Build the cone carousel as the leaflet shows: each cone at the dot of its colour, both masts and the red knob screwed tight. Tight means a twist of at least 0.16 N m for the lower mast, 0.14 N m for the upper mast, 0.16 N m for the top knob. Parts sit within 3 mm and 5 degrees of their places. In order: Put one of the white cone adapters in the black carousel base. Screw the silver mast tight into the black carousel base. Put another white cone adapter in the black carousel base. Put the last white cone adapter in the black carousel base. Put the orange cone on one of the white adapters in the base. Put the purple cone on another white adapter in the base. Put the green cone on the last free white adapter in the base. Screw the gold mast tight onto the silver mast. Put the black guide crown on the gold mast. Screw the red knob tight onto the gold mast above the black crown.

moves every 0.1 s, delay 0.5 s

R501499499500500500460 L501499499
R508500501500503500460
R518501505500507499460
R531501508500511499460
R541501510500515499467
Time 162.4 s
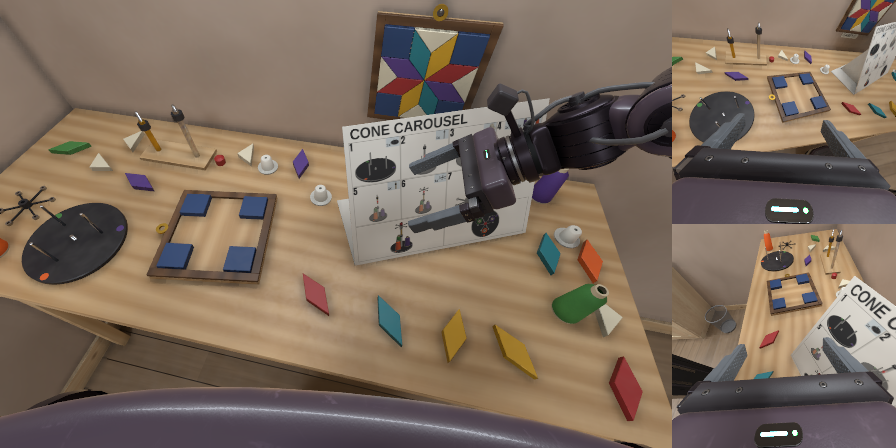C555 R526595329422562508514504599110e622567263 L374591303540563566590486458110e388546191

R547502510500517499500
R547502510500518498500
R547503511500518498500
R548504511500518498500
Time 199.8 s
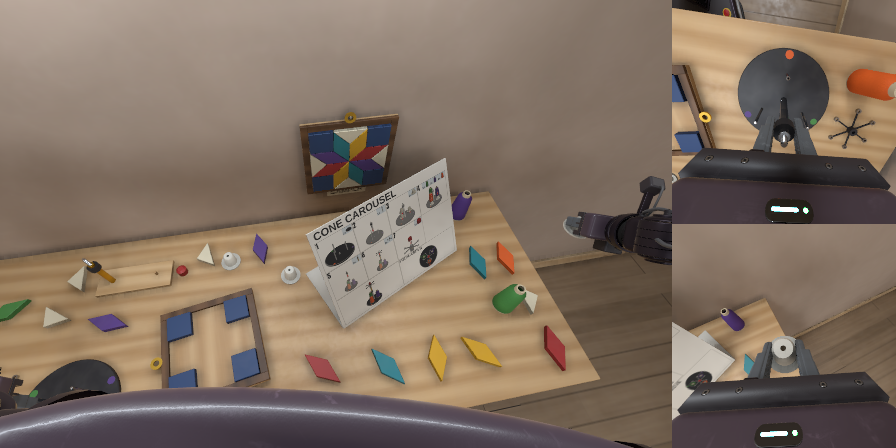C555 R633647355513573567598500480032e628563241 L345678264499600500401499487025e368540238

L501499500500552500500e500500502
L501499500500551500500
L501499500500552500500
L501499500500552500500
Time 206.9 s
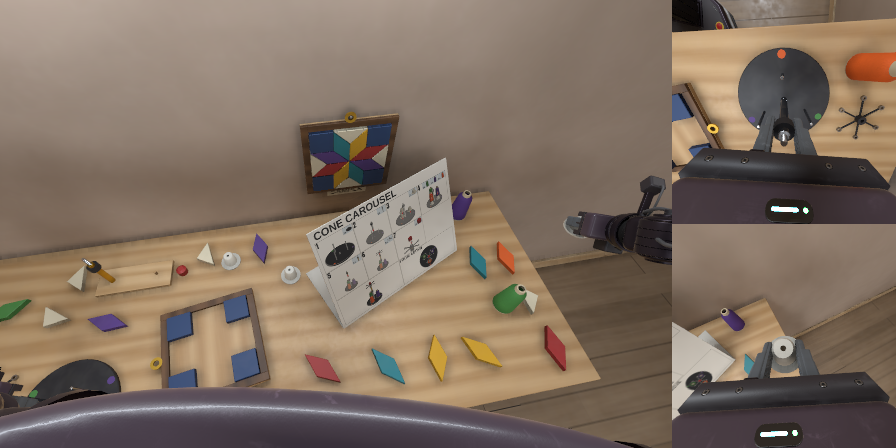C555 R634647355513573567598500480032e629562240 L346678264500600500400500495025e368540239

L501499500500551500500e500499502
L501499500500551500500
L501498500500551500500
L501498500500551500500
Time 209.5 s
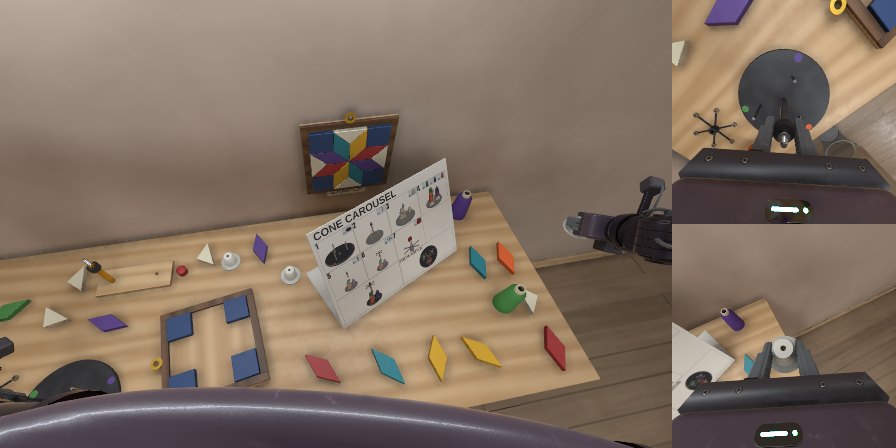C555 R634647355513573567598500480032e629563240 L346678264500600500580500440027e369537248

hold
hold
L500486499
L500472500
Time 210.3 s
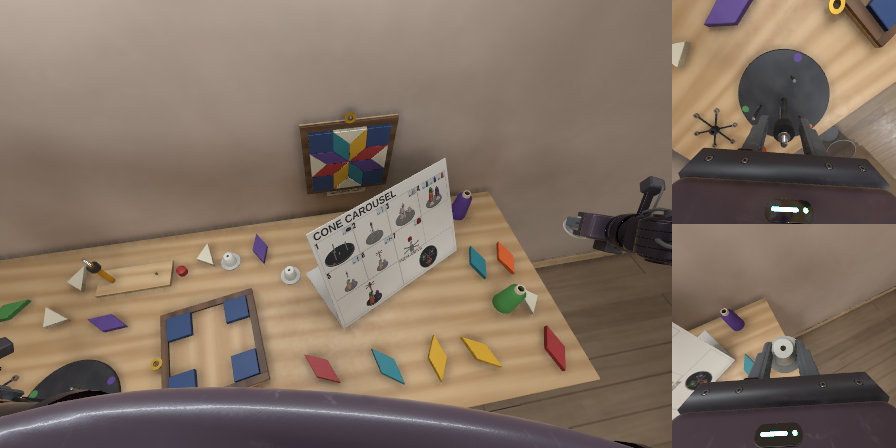C555 R633647355513573567598500480032e629562240 L346677264500600500580500440044e369537248

L515487551506497498500
L522492551506497497500
L529495548506497497500
L534497545507497497500
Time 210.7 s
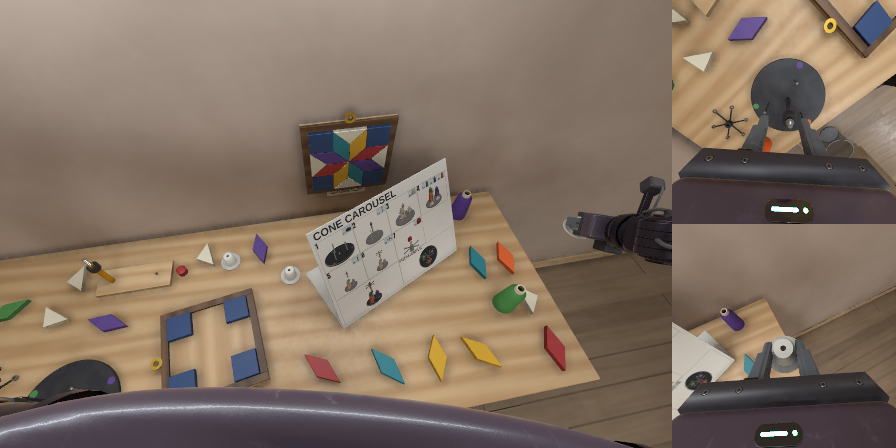C555 R633647355513573567598500480032e628563240 L345661270500600503581501441044e372525247

L537500542507498497500
L538502541506498497500
L540504539506497497500
L542505536506497497500
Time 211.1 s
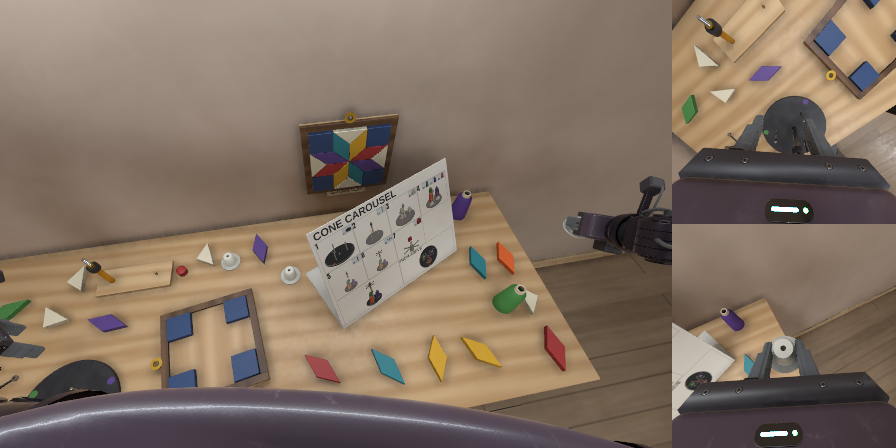C555 R633647355513573567598500480032e629563240 L353656292504599512583503445058e373524246

L543506533506497497500
L544507532506497497500
L546508532506497497500
L547509531507497497500
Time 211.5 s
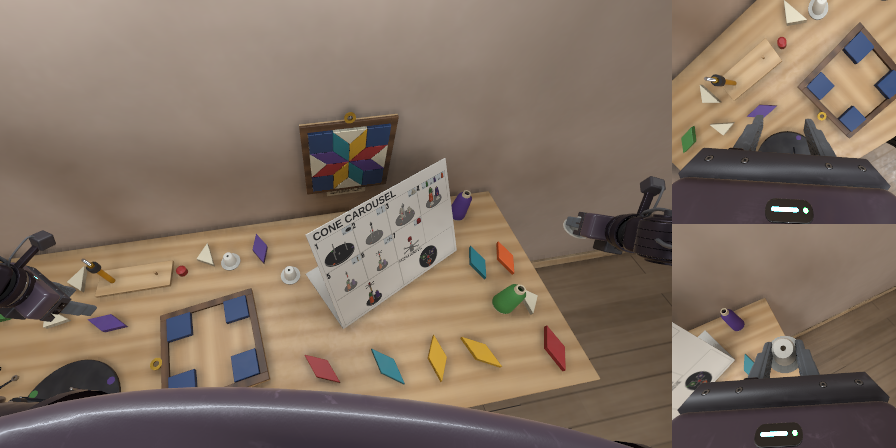C555 R633647355513573567598500480032e628562240 L369657312508597521586505448058e370530247

L547510529507497497500
L547511527506498497500
L547513525506498497500
L548514523506497496500
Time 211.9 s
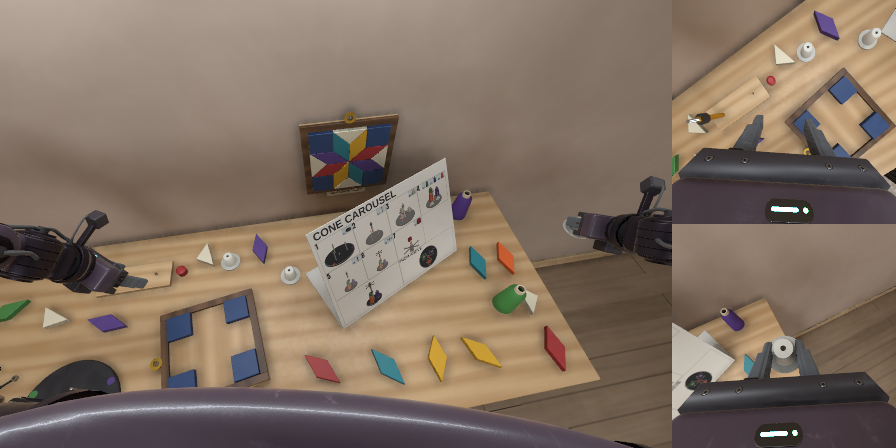C555 R633647355513573567598500480032e628562240 L388660327511595530588505453058e368542250

L549516520506497496500
L549517517506498497500
L549519514506498497500
L549520511506497496500
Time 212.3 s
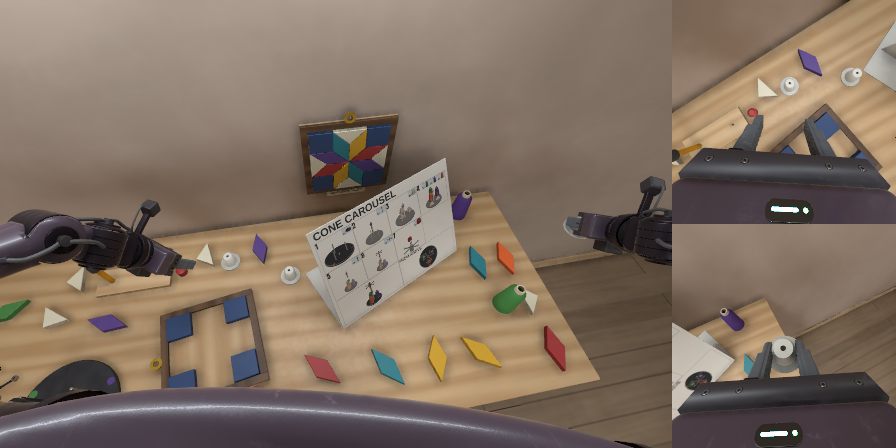C555 R633647355513573567598500480032e628562240 L406664339513591538590505457058e368562253

L549523506506497496500
L549525502506498496500
L546527496506498496500
L539526492506498497500
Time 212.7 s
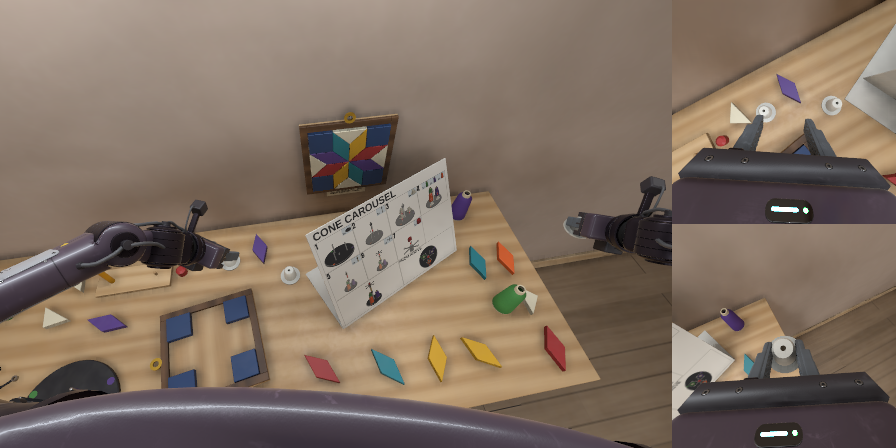C555 R633647355513573567598500480032e628562240 L430673349516586547592504461058e375582258

L529523489505498497500
L519517489
L508510492502499499500
hold
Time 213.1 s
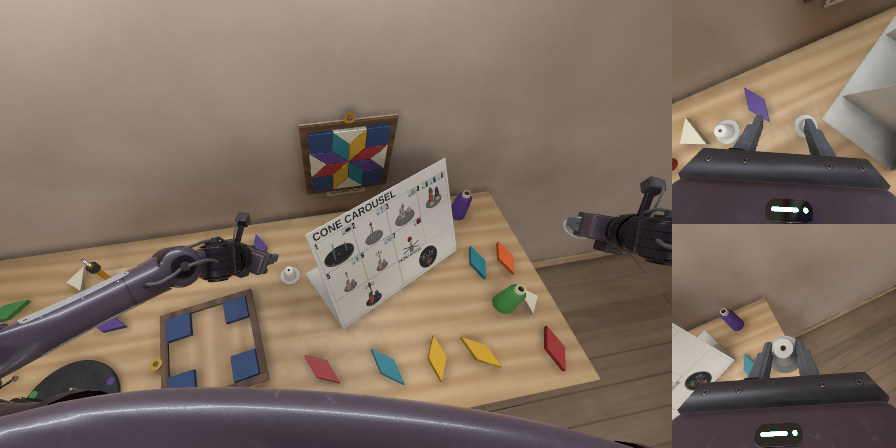C555 R633647355513573567598500480032e628562240 L452683352519581555594502465058e385598262

hold
hold
R499499499
hold
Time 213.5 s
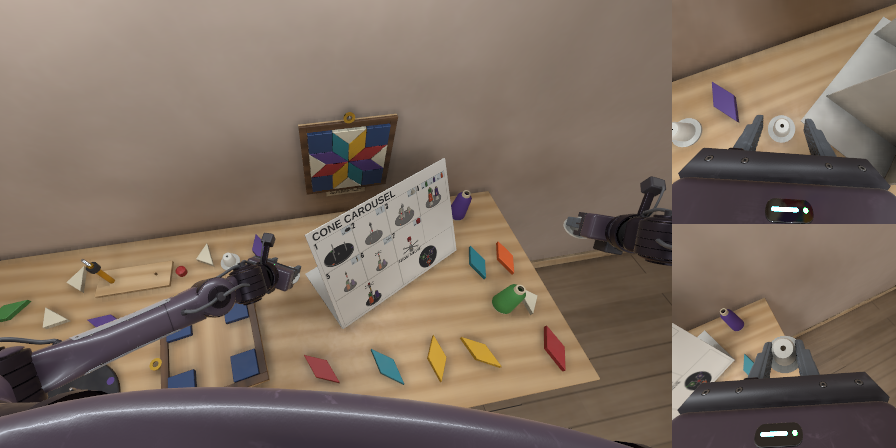C555 R633647355513573567598500480032e628562240 L464692349520577560594501467058e393607261

hold
L498499500
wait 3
L498511500500501499500
L498522502
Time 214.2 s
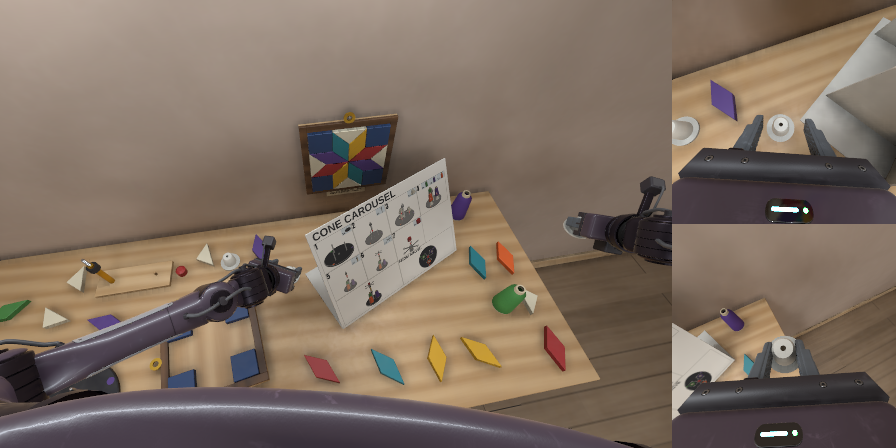C555 R633647355513573567598500480032e628562240 L464693348520577561595501467058e394608261

L499526504500500499500
L499524505
L499519503
L500513501
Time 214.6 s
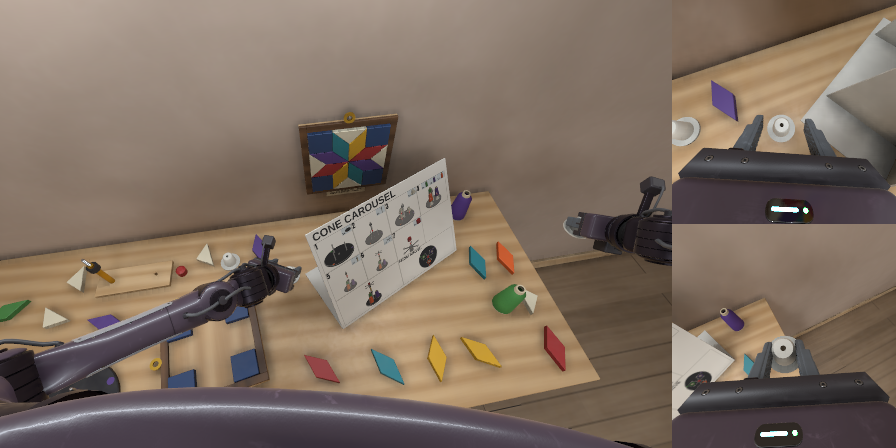C555 R633647355513573567598500480032e628562240 L464692349520577561595501467058e394607261

L500506500
hold
hold
L499500499500500500460
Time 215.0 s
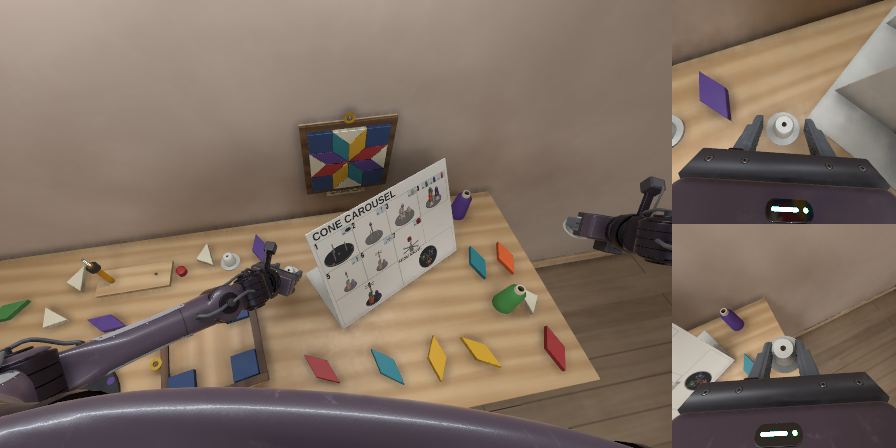C555 R633647355513573567598500480032e628562240 L463703351522577560594499467058e399611262

L499500499500500500460
L499499500500500500460
L499499500500500500460
L499499499500500500462
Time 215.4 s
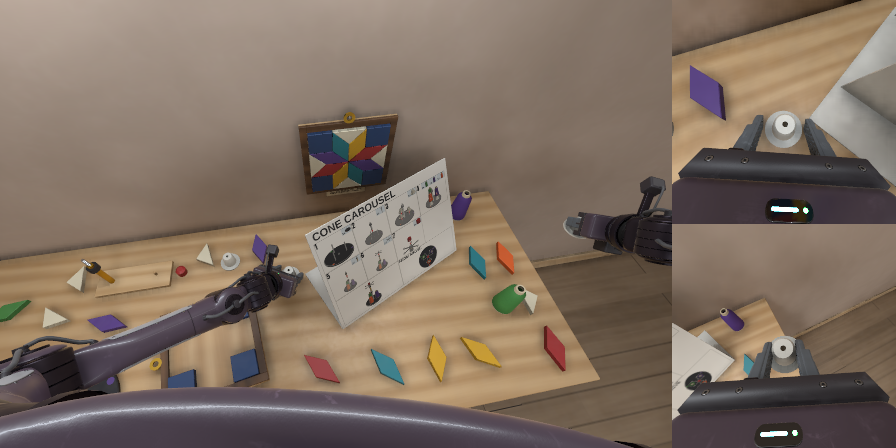C555 R633647355513573567598500480032e628562240 L464707351522577561594499467058e401612263

hold
L499498499
L499492499
L498484499
L498479499
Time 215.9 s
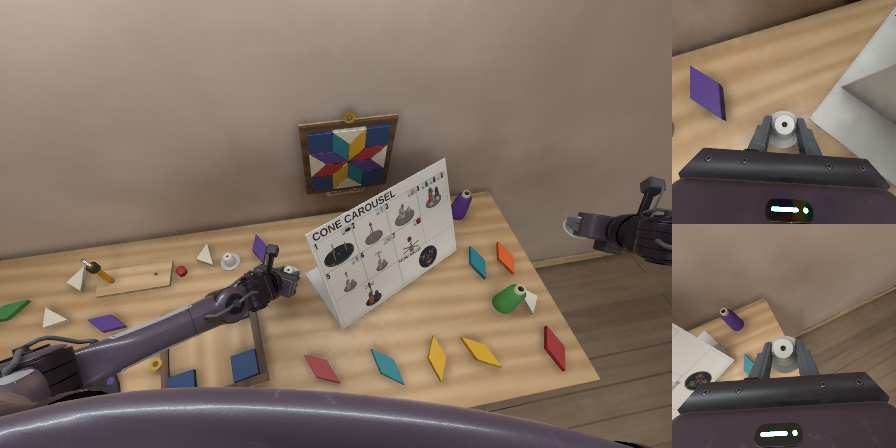C555 R633647355513573567598500480032e628562240 L464707351522577560594500467034e401612263

L499478498
L499486498
L499495499
hold
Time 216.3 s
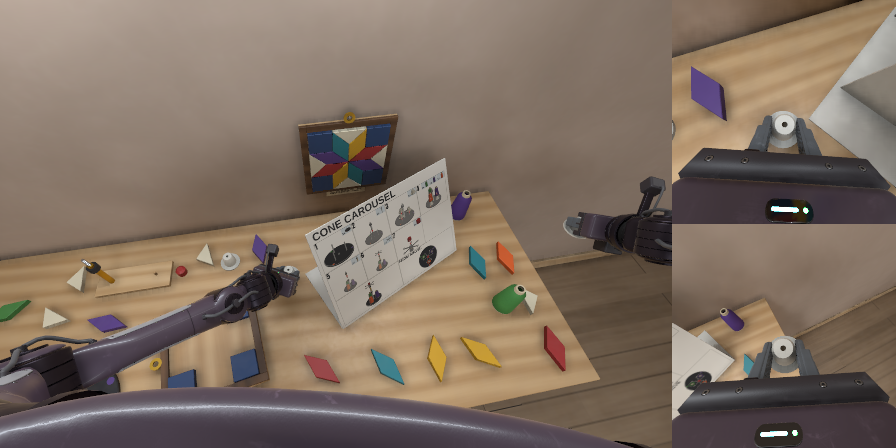C555 R633647355513573567598500480032e628562240 L464705351522577560594500467033e401612263

hold
R492495489 L500487499500504499500
R484490478 L501472498500509499500
R478483469 L500459497500514500500
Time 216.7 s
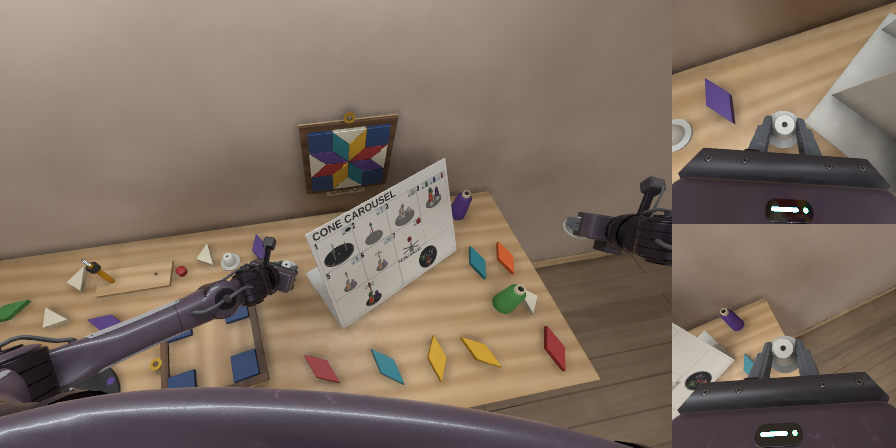C555 R633647355513573567598500480032e628562240 L463697351521577560594500467033e396609262

R474478465 L500452496500517500500
R475478464 L501449495500517500500
R478479467 L502451494500516500500
R482484473 L502460493500513500500
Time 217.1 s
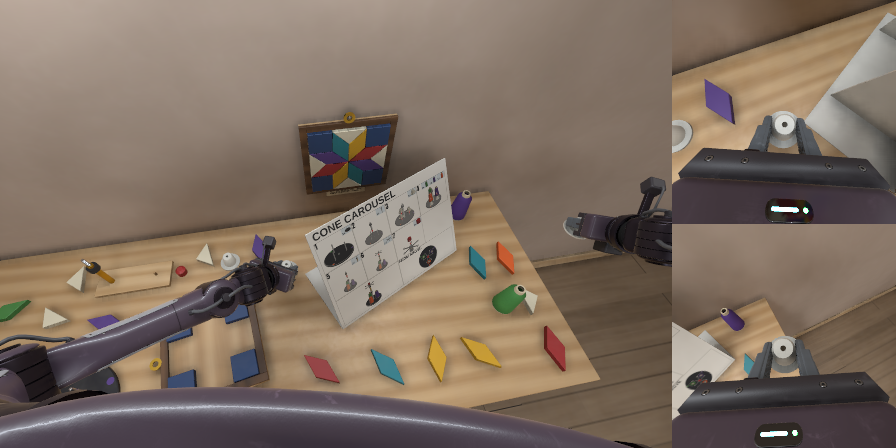C555 R632647353513574566598500480032e628561238 L464695351523577560594499465033e395608262

R485489480 L501472493500510500500
R491494488 L500485496500506499500
R497497496 L500495498
L500499499
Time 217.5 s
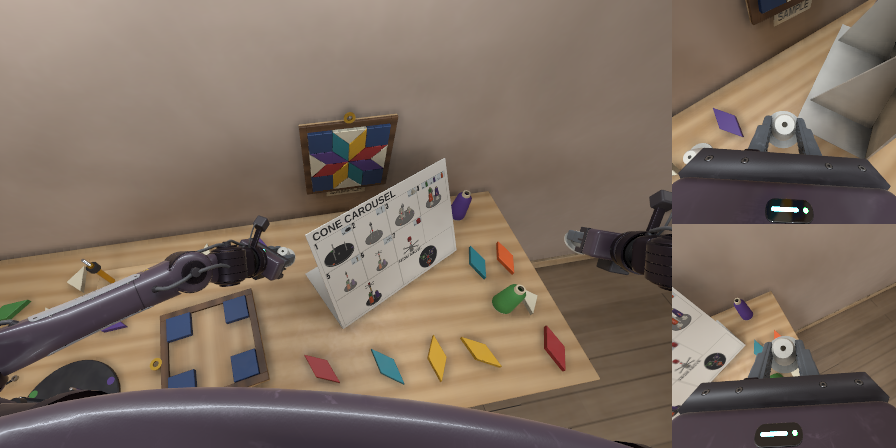C555 R623639339514573567598500480032e629548228 L464676350536577553583500444033e385597264

hold
hold
B501503506
B501509516
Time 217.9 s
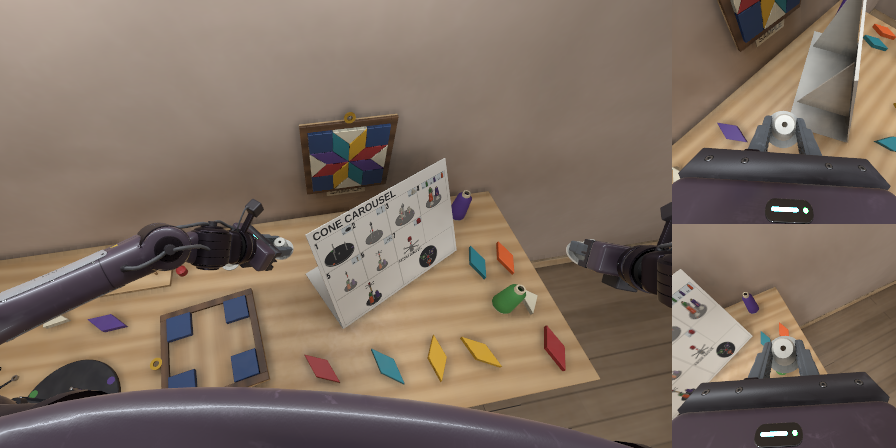C555 R617634330514573567598500480032e627540223 L465663348544576547574500432033e380589265

B501515527
B502521538
B503527548
B503532557
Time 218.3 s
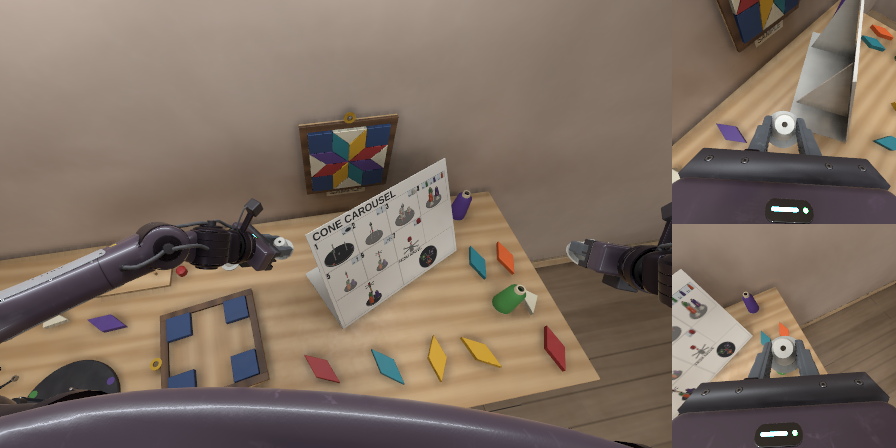C555 R617634330513573567598500480032e627540222 L465663347544576547573499432033e380589265

L498499499500500500500 B503535563
B503538569
B503541573
B502542577
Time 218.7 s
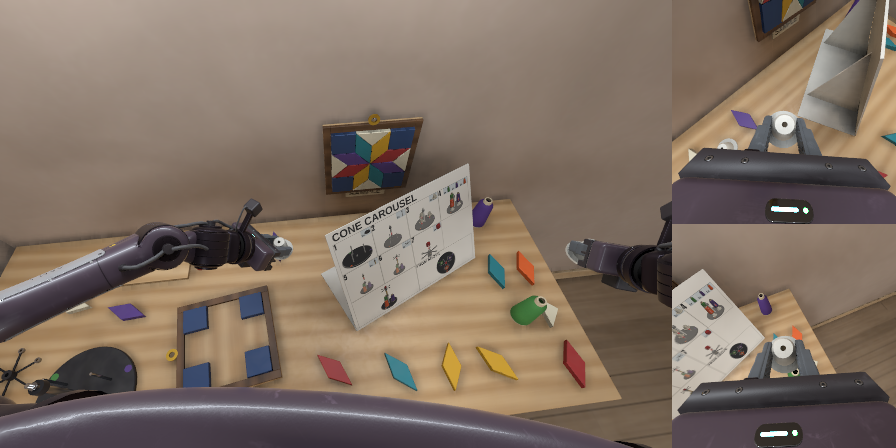C555 R616634330513573567598501480032e624540225 L464663348544576547574499432033e376589263

B502542577
B503542577
B503542574
B503539570
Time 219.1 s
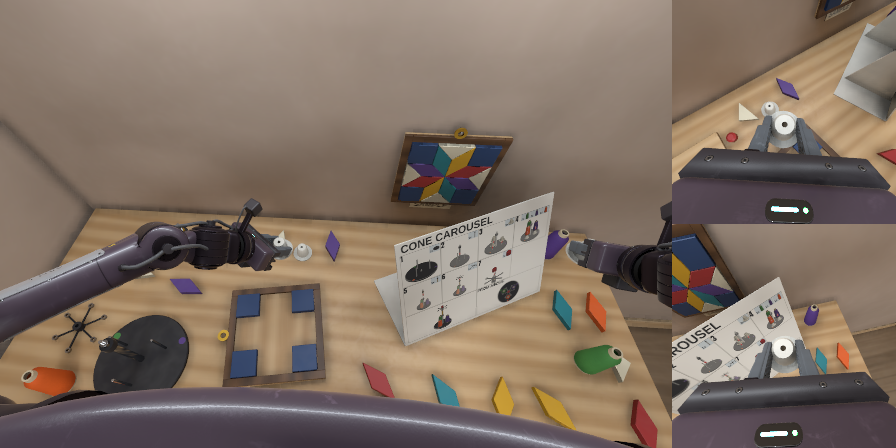C555 R616633330513573567598500480032e624540226 L465663347544577547574499432033e376589261

R500499498 B503535564
B502531557
B502527548
L502499498 B502521539
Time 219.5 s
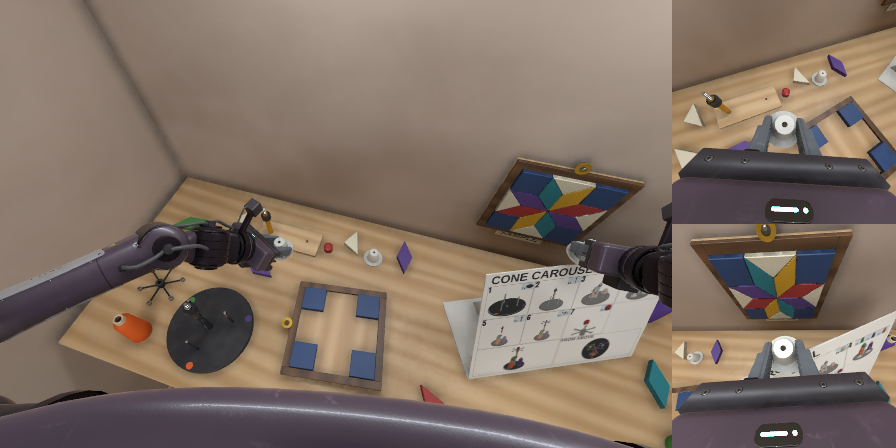C555 R617633330513573567598500480032e627540222 L465663347544576547573499432033e380589264

B502515528
B501509517
hold
hold
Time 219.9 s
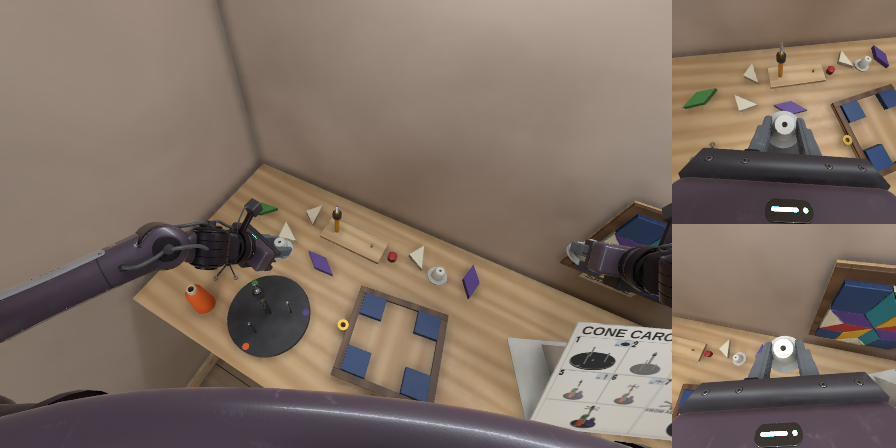C555 R617633330514574566598500480032e628540221 L466663347544576547573499432033e381589264

hold
hold
hold
hold
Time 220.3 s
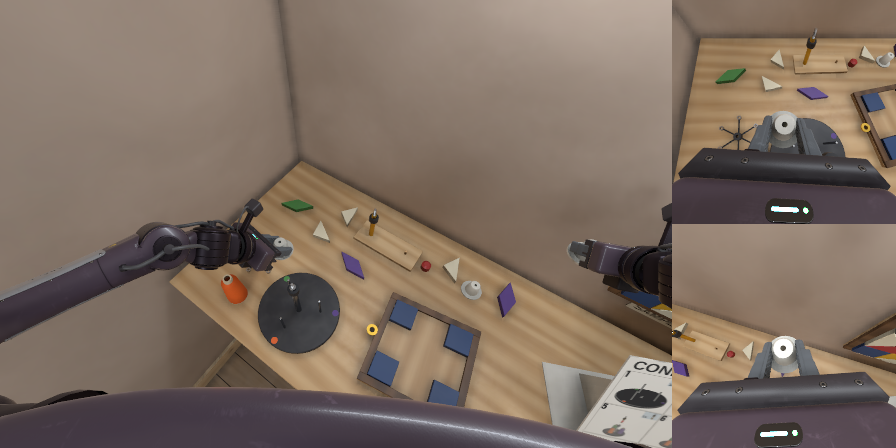C555 R617633330514573566598500480032e628540222 L466663347544576547573499432033e381589264

hold
hold
hold
L500498498500501500500
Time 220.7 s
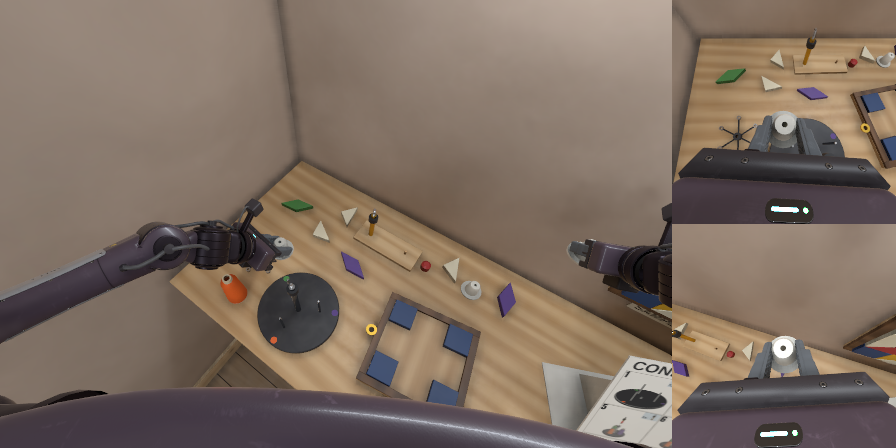C555 R616634330513573567598500480032e626540222 L465663347544577547573500432033e379589265

L500490492500505500500
L501487485500509501500
L501507481500513501500
L503532480500516500500
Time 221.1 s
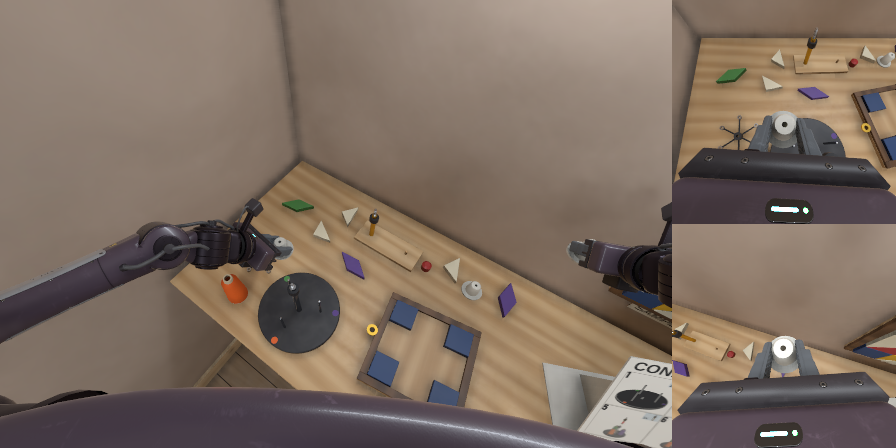C555 R617633330513573567598500480032e627540222 L465663347544576547573499432033e380589265

L503543485500516499500
L503541492500515500500
L502532497500512500500
L501523498500508500500
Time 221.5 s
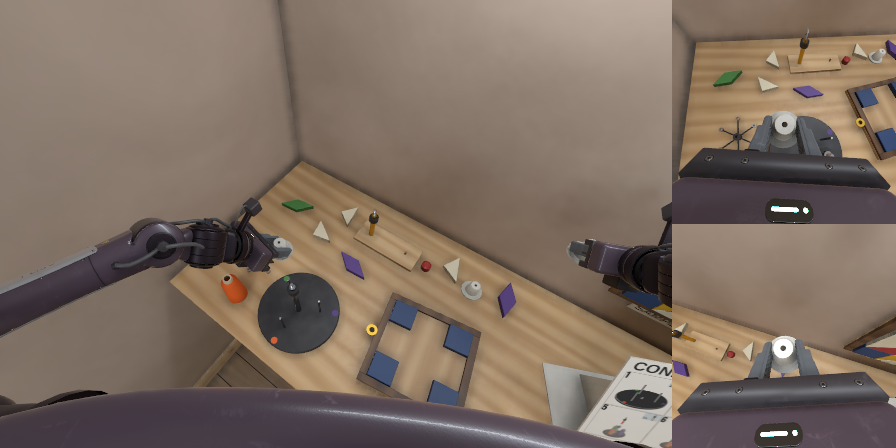C555 R617634330513573567598500480032e627540222 L466660344547577544569500427033e378587264

L500512497
hold
hold
hold
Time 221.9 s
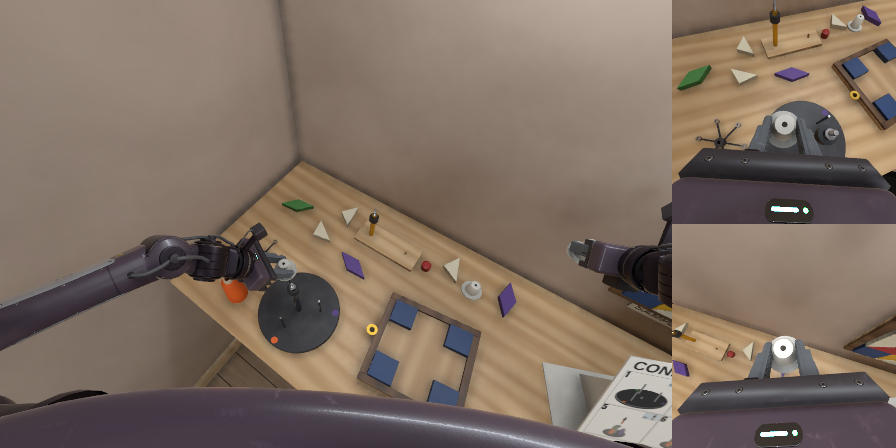C555 R617633330513573567598500480032e627540222 L467676338556577531549500413033e382592266

L498500499
L498502499
L498506499
L499510498
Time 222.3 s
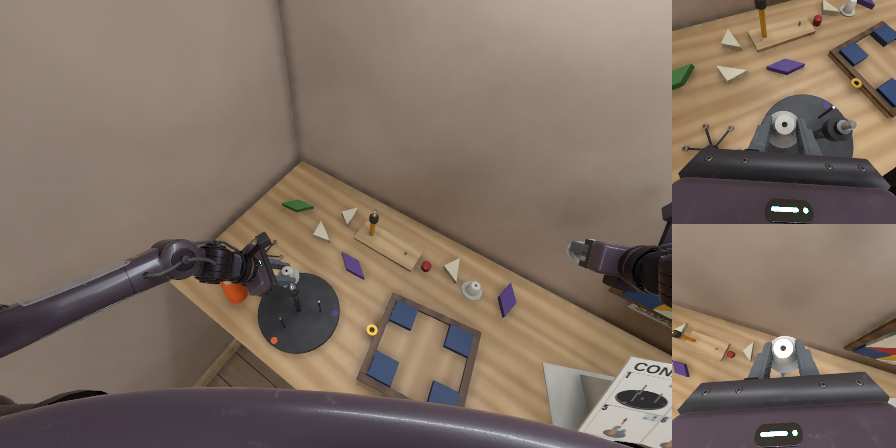C555 R617633330513573567598500480032e627540222 L468682338558577527543500410033e384594267

L499513498
L500512499
L499507499
hold
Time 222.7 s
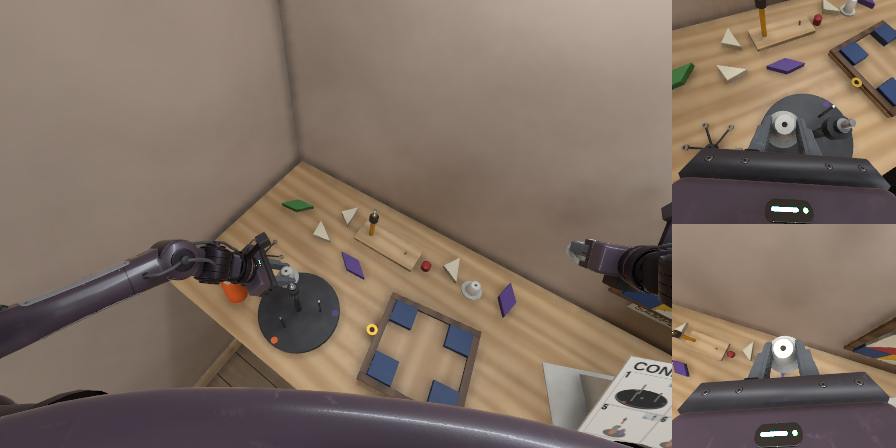C555 R617634330513573567598500480032e627540222 L467683338558577527543500410033e384594267

hold
hold
L499510499
L499522499
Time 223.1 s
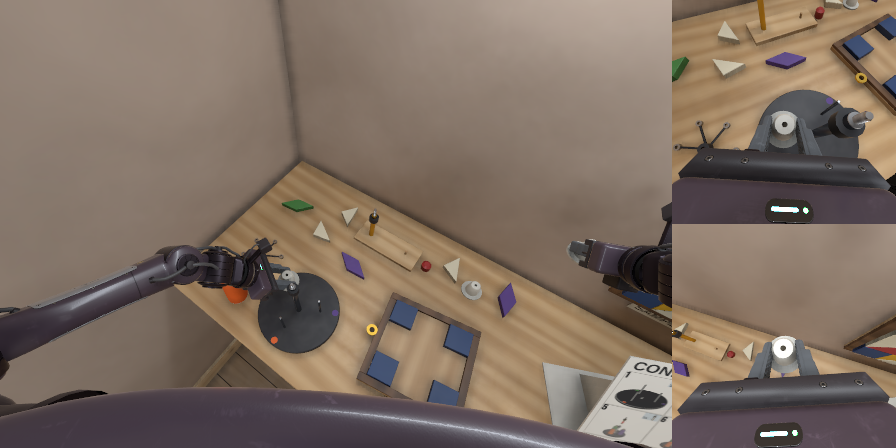C555 R617633330513573567598500480032e627540222 L467688338558577527543500410033e386597267

L500528499
L500528499
L500523498
L500515498501500500514
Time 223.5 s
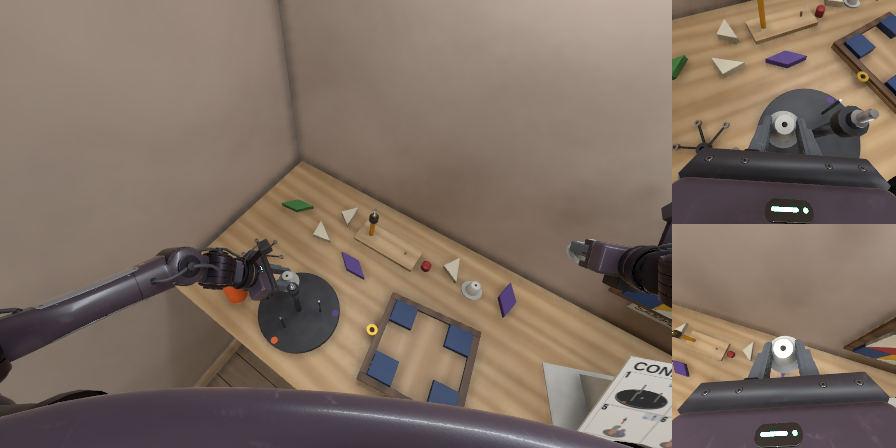C555 R617633330513573567598500480032e627540222 L467688337558577527543500410033e386597267

L499507498
L500502498
hold
hold
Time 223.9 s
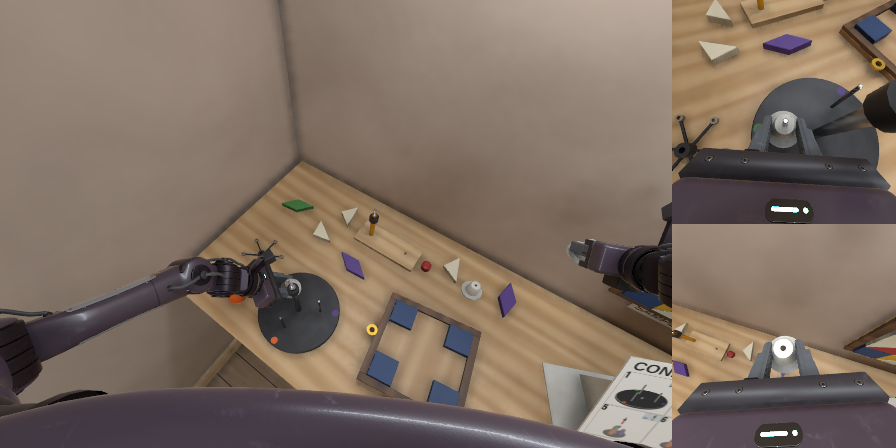C555 R617633330513573567598500480032e627540222 L467701337558577527543499410033e392602268

L499499500500500500500
hold
hold
hold
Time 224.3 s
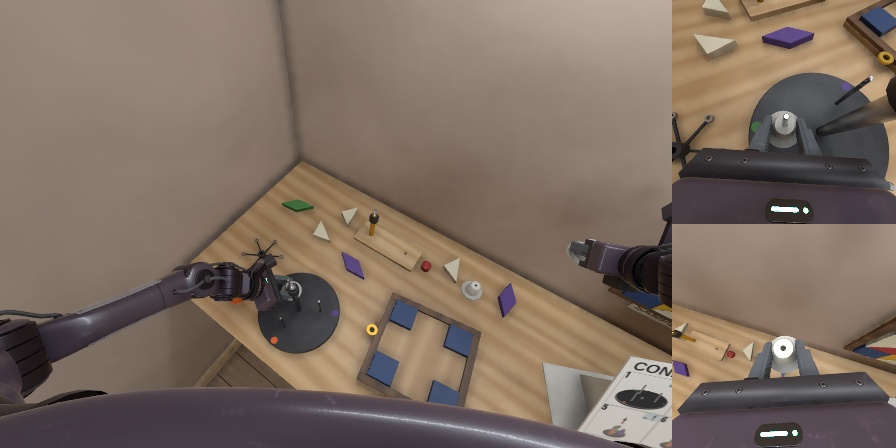C555 R617633330513573567598500480032e627540222 L467704337558577528543500410037e394604269

R488499507500498500500 L494490498
R476499515500495500500 L487479495
R463498520500493500500 L481469492
R453498522500492500500 L479462488
R447500520500491500500 L479460483
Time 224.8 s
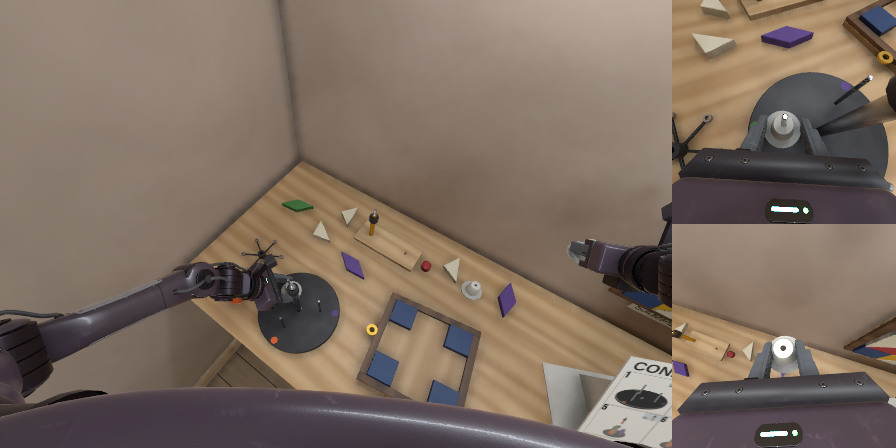C555 R617633330513573567598500480032e627540222 L467704337558577527543500410047e394604269

R446502517500491499500 L482461477
R446503514501491500500 L488462472
R446503511501491500500 L493465467
R445503507500490500500 L496466466
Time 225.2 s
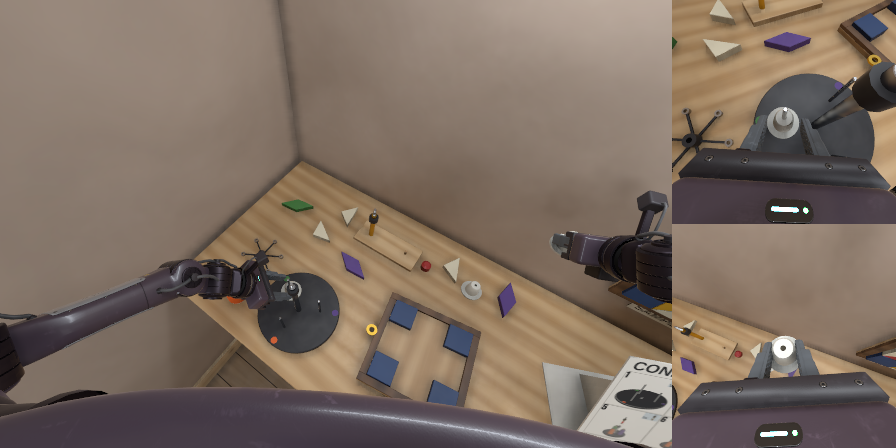C555 R607633336509574567599500487032e628546227 L463696335558577527543500410047e387598266

R445504505500490500500 L497468466
R445506503500491500500 L498471467
R445509501500491500500e487527528 L499475470
R445510499500491500500e484525528 L500481475
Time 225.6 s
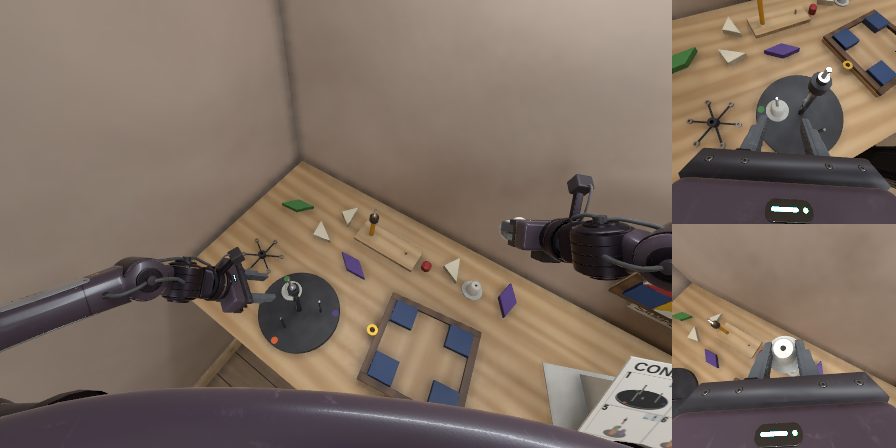C555 R587634343501574568600500498032e629560237 L456681328558577528543500410047e375583259

R445511498500491500500e481526527 L501488481
R446513496500491500500 L501494489
R447514495500491501500
R447516493500491501500
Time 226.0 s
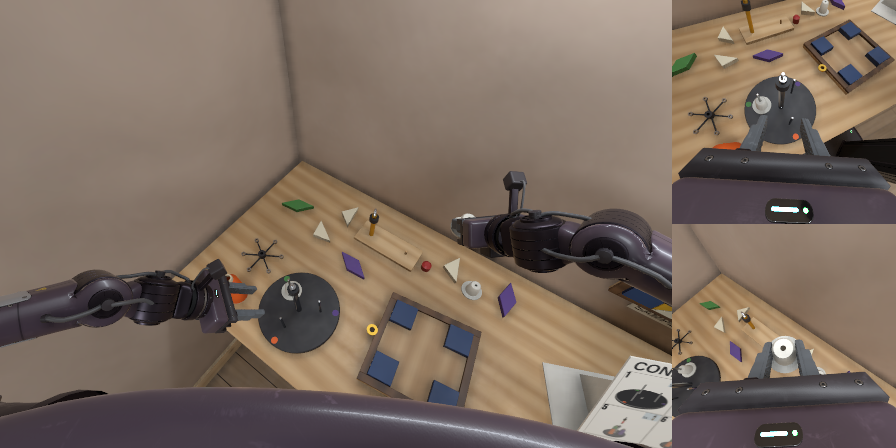C555 R560637347490573567599500515031e625573249 L454665312558577528543500410047e369566253

R448518491500490500500
R449521488501490500500
R451524486501491500500
R455528484500491500500
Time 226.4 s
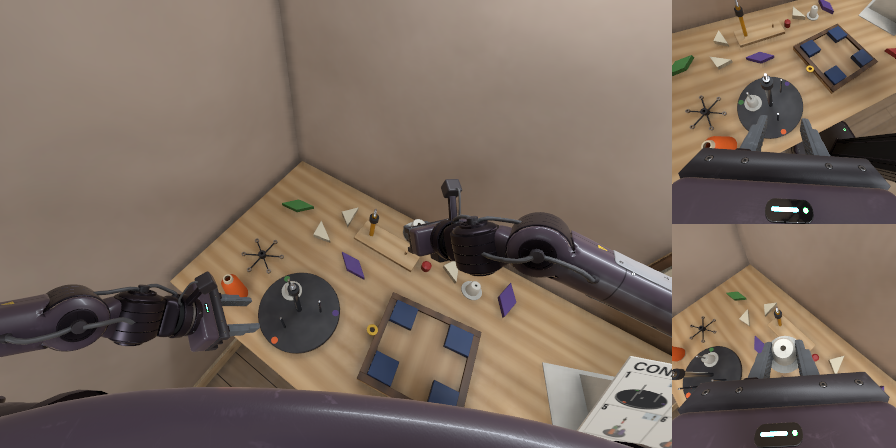C555 R536642346481574565596499528031e617584261 L455659304558577528543500410047e367557251

R459531483500491501500
R464535480500491501500
R470538478500491500500
R477538477501491500500
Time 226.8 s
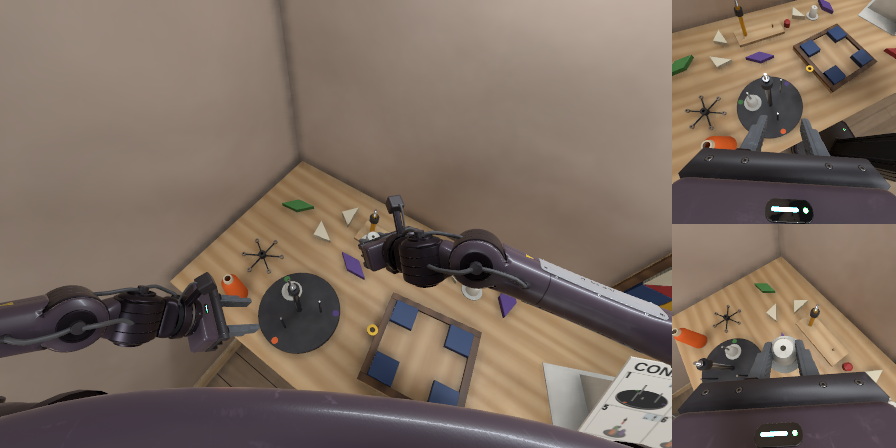C555 R512651342472574562591500542031e606594268 L455659304558577527543500410047e368557251

R483535478501492501500
R489529482500494501500
R494521487500496500500
R498511493500498500500
